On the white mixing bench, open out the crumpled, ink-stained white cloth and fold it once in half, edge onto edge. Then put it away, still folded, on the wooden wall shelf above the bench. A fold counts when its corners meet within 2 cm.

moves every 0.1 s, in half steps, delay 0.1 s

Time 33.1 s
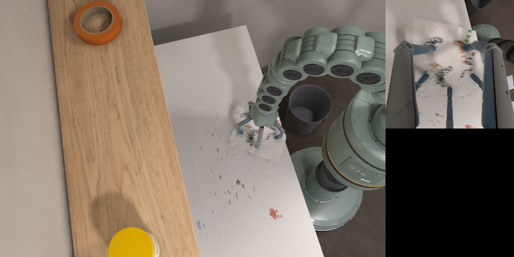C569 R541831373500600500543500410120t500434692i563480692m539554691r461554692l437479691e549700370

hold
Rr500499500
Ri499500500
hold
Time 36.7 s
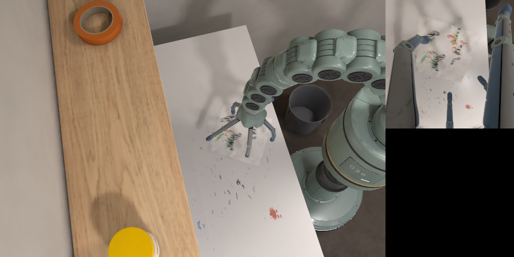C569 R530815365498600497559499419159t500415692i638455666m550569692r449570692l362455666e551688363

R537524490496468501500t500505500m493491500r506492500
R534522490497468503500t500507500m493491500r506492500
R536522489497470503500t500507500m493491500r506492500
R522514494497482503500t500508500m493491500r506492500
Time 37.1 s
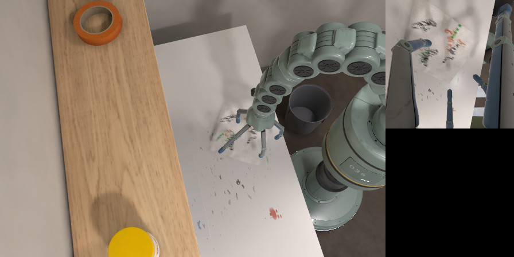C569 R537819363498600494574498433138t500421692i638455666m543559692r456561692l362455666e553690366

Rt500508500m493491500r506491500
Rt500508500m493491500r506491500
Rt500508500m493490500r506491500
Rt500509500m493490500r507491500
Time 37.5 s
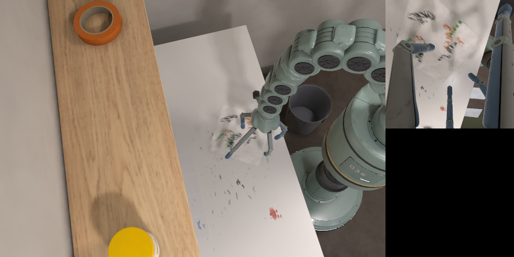C569 R539821362497600493579498439110t500433692i638455666m533546692r465549692l362455666e554691368

Rt500509500m493490500r507491500
Rt500509500m493490500r507490500
Rt500509500m493490500r507490500
R500500500500498500500t500511500m493490500r507490500
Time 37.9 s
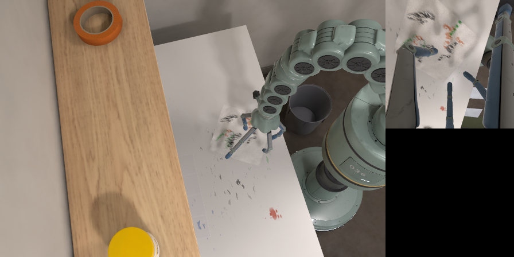C569 R539821362497600493579498439082t500445692i638455666m524533692r473537692l362455666e554691368

Rt500512500m493490500r508490500
Rt500512500m493491500r508489500
Rt500512500m497495500r507490500
Rt500512500m498497500r504495500
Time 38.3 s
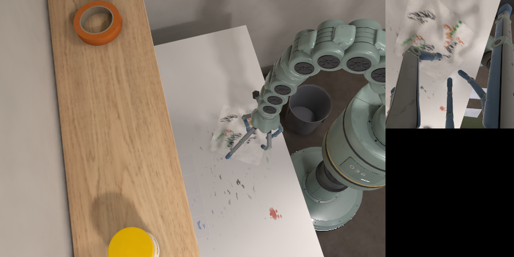C569 R539821362497600493580498440051t500460692i638455666m515521692r483524692l362455666e554691368

Rt500512500r502497500
Rt500505498m496495498r503495498
Rt500501500m500499500r500499500
Rt500501500m500499500r500499500
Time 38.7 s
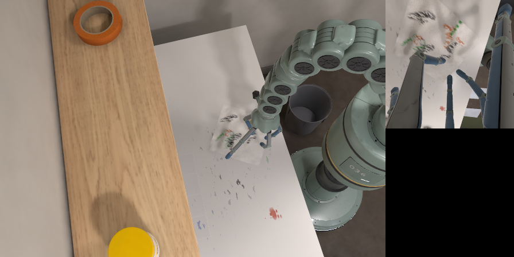C569 R539821362497600493580498440035t500472691i638455666m513517691r487518691l362455666e554691368

Rt500516496i498501502m493491496r507491496l503501503
Rt500501500i500500499m501501500r499501500l500500499
Rt500500501m501501500r499501500
Ri504499496m505507503r495506503l498499498
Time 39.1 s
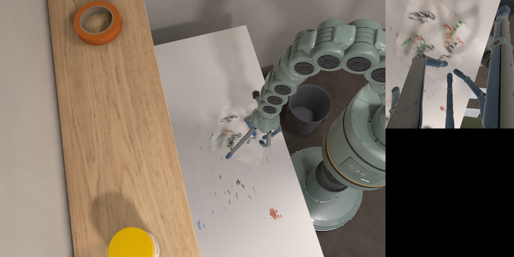C569 R539821362497600493580498440026t500478690i634456669m511515690r489515690l365456669e554691368

Rt500500501i505498495m502503501r498503501l497499497
R501510499i505498495e497510508
R501534499i505498495l497499497e488532514
R500550500
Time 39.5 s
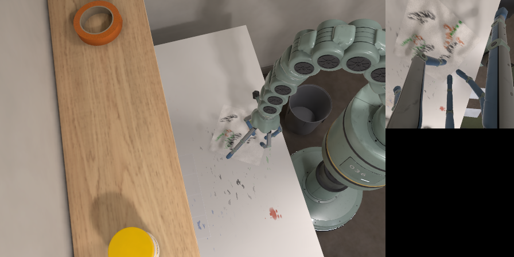C569 R540822362497600493580498440035t500476692i634456669m514519691r486519692l366457670e554692369

R500548500
R500534500l495499495
Rl496499496
R500504500
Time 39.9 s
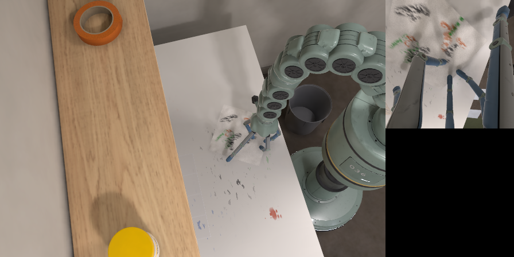C569 R540831362497600493580498440034t500477691i636456668m514519691r486519692l364456668e550701370

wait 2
Rt500501500i502499498r501499500l497499497
Rt500506498i501500499m498497499r504495498l499500499
R501504501t500511497i496501503m495493498r506491497l503501503
R501504501501500499500t500513495i491503507m493491497r508490496l508503507
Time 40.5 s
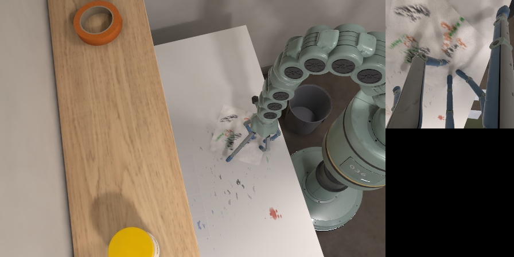C569 R540831362497600493580498440028t500480690i635456668m512517690r488516691l365456669e550701370

Rt500510497i491503508m494492498r506492497l509503508
R500500500t500507498i494502504m496494498r504494498l509503507
R500500503i498501502m497496499l506502504
Rt500503499i496501502m497496499r503496499l505501503
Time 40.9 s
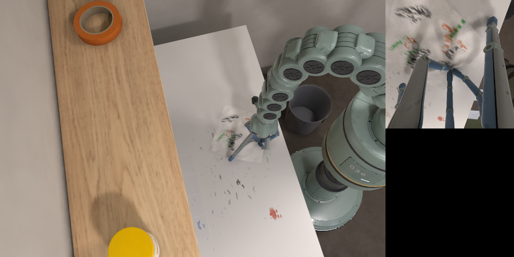C569 R540832362498600494580498440006t500493686i623460679m506509688r495507687l376460678e550701369

R501500501t500503500i493502505l506502504
R501500501503500500500i494502504m497496499l508503505
Rt500502500i494502503m497495499r503496499
R500500500t500502500i499500501r504495499
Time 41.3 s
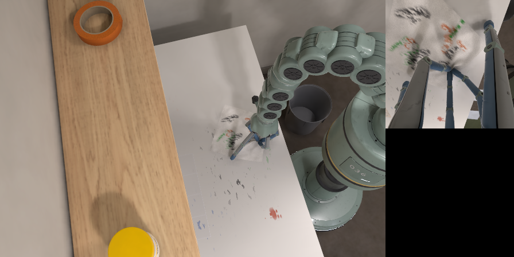C569 R540832363498600495580499440002t500496686i616462684m506508688r495507688l386463684e550701369

Rt500503499i497501501m496494498l504501502
R501500501r504494498l504501502
Rt500503499i503499498m495494497l504501502
R500500500l504501501
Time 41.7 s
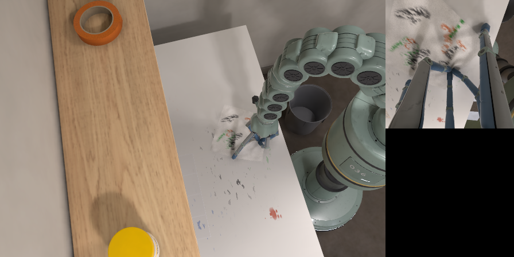C569 R540831363498600495580499440000t500498686i610464687m506508689r495506689l390464687e550701368

R500500500500500500500r505494498l503501501
R500498500l504501501
Rm495493497r505494497l504501502
R499498501t500503500
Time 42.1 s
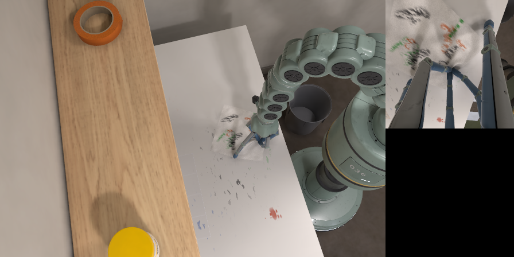C569 R540831363498600495580499440000t500499686i619461682m505507689r496506690l395466688e550701368

R499498501
hold
Rt500504499m495492498r505493497
hold
Rm494492497r506492496
Rt500505498m494491496
